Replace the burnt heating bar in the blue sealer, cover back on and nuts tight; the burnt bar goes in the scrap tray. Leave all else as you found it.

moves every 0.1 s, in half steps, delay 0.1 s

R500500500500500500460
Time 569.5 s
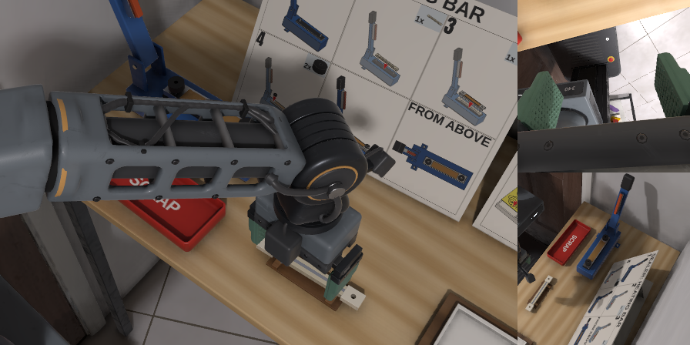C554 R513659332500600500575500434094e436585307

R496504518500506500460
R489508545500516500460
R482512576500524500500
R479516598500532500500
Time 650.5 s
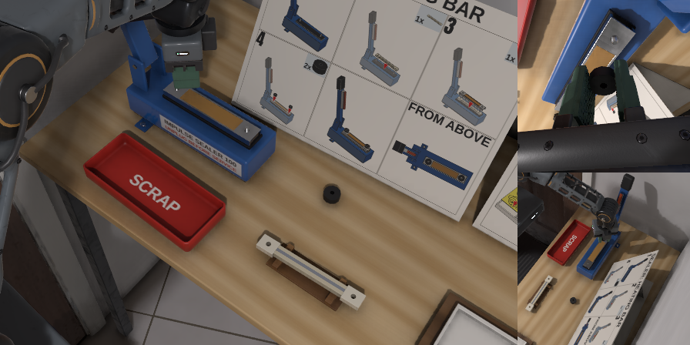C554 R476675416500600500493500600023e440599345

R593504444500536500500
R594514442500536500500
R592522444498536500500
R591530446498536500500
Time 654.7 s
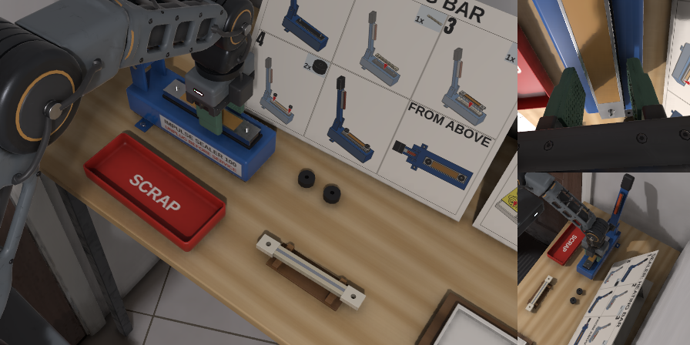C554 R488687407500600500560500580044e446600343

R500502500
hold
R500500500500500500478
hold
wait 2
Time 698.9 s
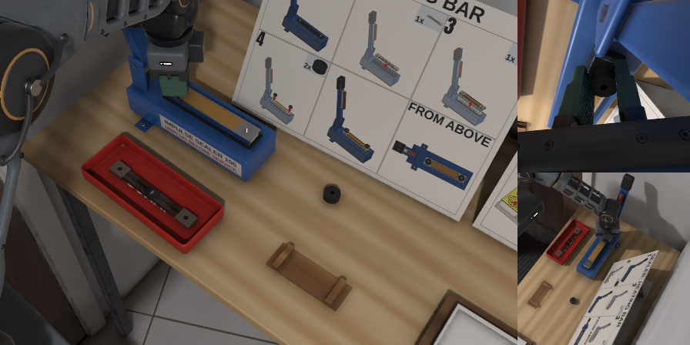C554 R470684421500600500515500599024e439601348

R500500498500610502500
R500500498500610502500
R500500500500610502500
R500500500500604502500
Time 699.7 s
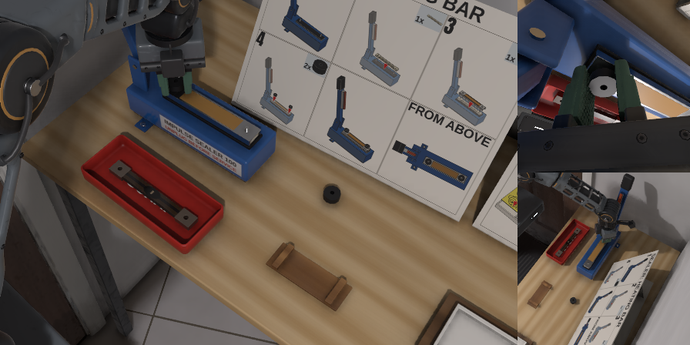C554 R470684421500600500599500513024e439601348

hold
R500500498500502500514
R500500498500496500507
R500500498500458500500
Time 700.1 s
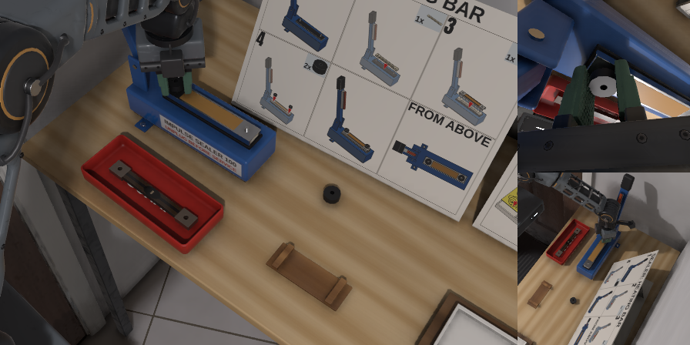C554 R470684421500600500599500512024e439601348

R500500498500416500500
R500500500500394500500
R500500500498390500500
R500500500499390498500
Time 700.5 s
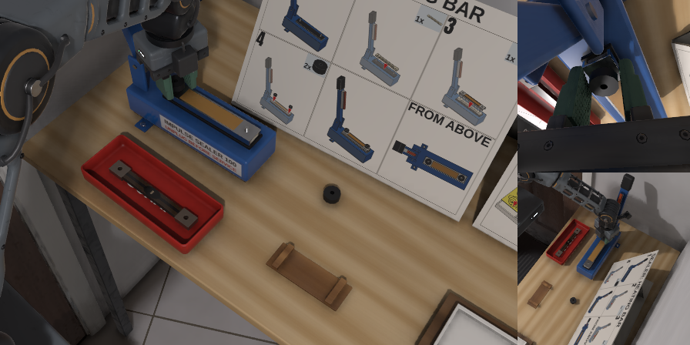C554 R470684420499600500576500566031e439601348

R500500500500390498500
R500498500500390500500
R500500500500396500488
R500500500500432500500
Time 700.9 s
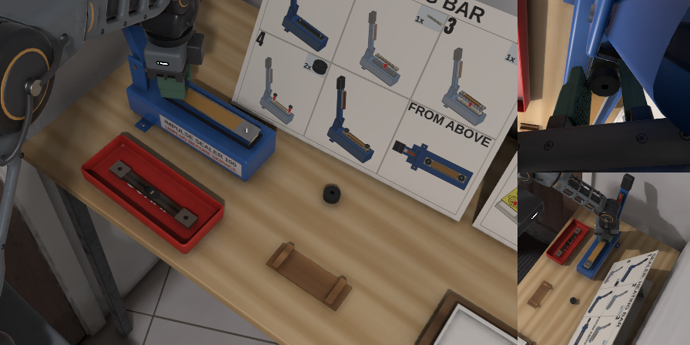C554 R470684420500600500506500600027e439602348

R499500498500478500500
R499500498500538500500
R499500498500586500494
R499500498500608502500
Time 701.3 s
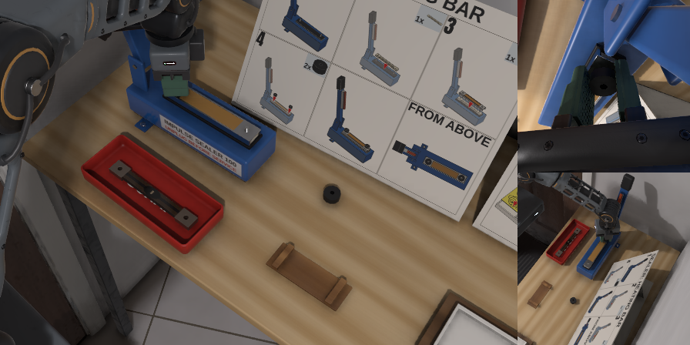C554 R470684421500600500504500600024e439601348

R498500500500612502500
R500500500500612500500
R500500500500612500500
R500500500502612500500
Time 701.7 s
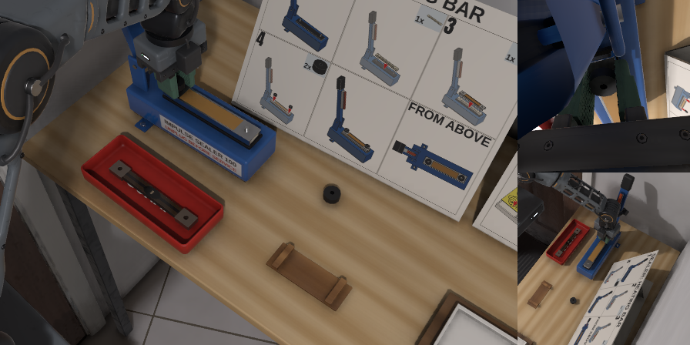C554 R470684421500600500575500566024e439602348

R500500500502604500515
R500500500500566502507
R500500500500520500500
R500500500500462500500
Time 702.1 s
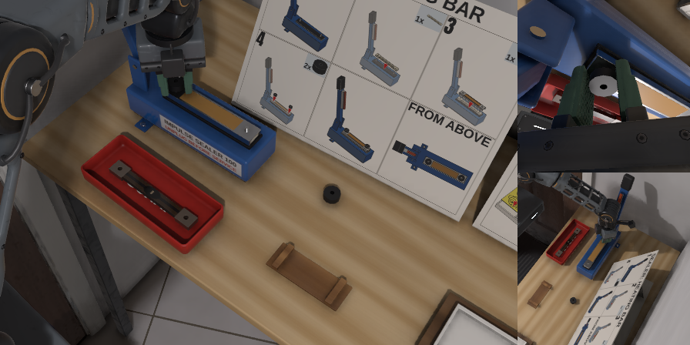C554 R470684421500600500599500512030e439602348

R500500500500416500500
R500500500500394500500
R500500500500390500500
R500500500500390500500
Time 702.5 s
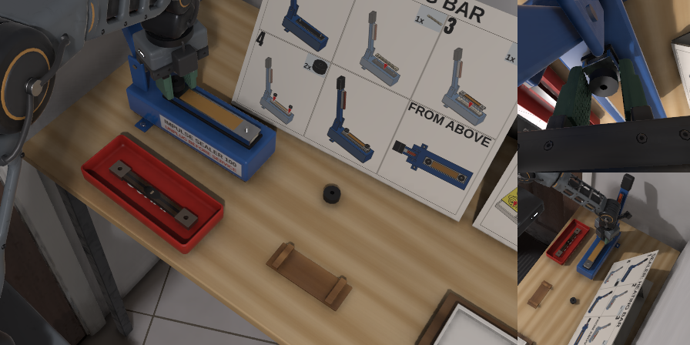C554 R470684421500600500575500566031e439602348

R500500500500390500500
R500500500500390498500
R500500500500398498488
R500500500500434500500
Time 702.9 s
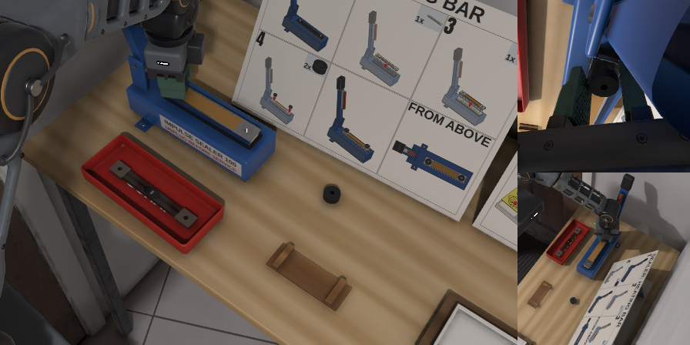C554 R469684421500600500505500600031e439602348

R500500500500478500500
R500500498500538500500
R500500498500584500500
R500500498500606500500
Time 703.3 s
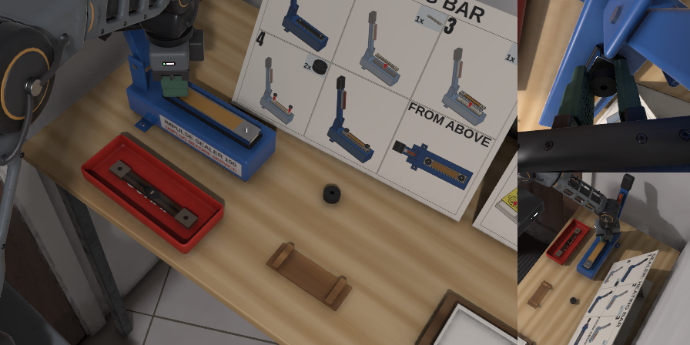C554 R469684421500600500505500600024e439602348

R500500498500612500494
R500500498501612502500
R500500498501610502500
R500500498500610500500
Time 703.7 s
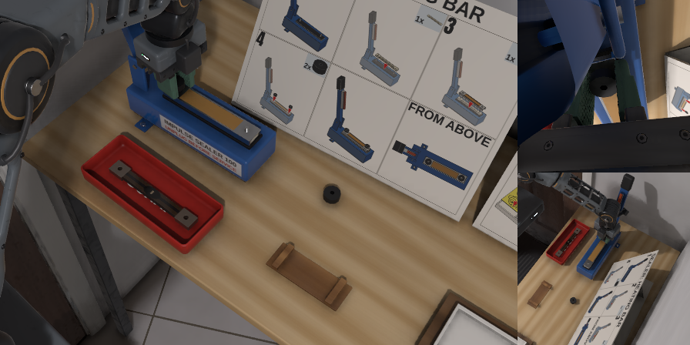C554 R469684421500600500575500566024e439602348

R500500498500604500500
R500500498500568500500
hold
hold
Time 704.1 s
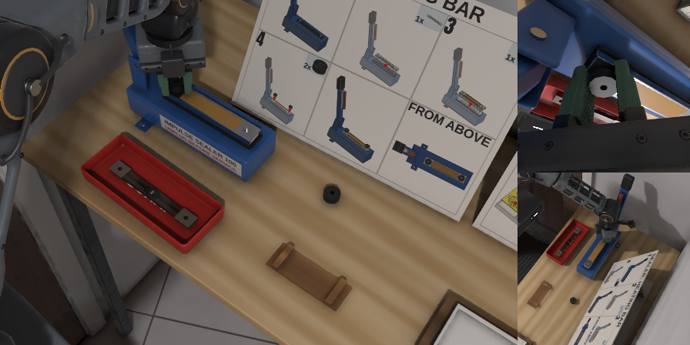C554 R470684421500600500599500513024e439601348

hold
R500500498500502500515
R500500498500496500507
R500500498500458500500
R500500498498416500500
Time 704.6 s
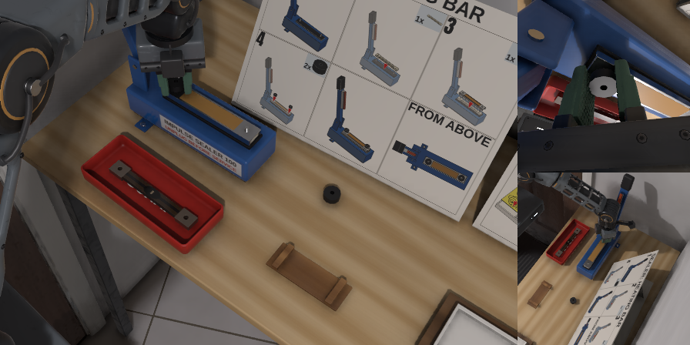C554 R470684421500600501599500513024e439601348

R500500500498394500500
R500500502500388500500
R500500500500388500500
R500498498500390498500
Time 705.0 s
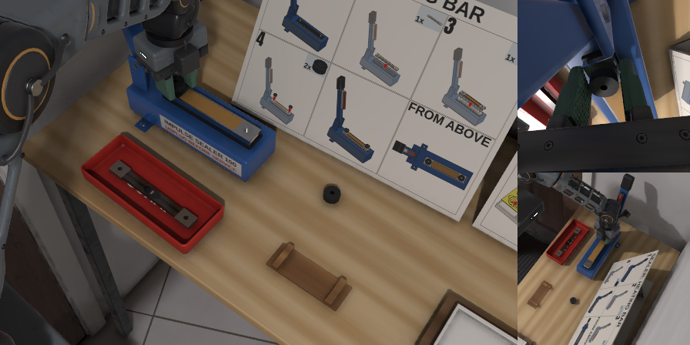C554 R470684421500600500568501573031e439602349

R500498500500390498500
R500500500500398500488
R500500500500434500500
R500500500500480500500
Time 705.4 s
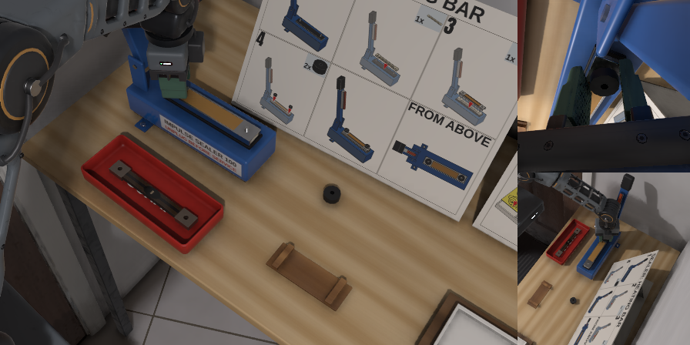C554 R470684420500600500497500600031e439602348

R500500500500538500500
R500500498500584502500
R500500498500606502500
R500500498500610500500
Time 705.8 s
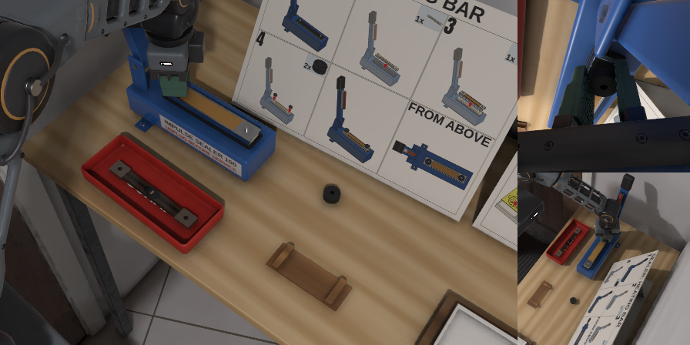C554 R470684421500600500515500599024e439602348

R500500500500610500500
R500500500500610500500
R500500500500610500500
R500500500500604500515
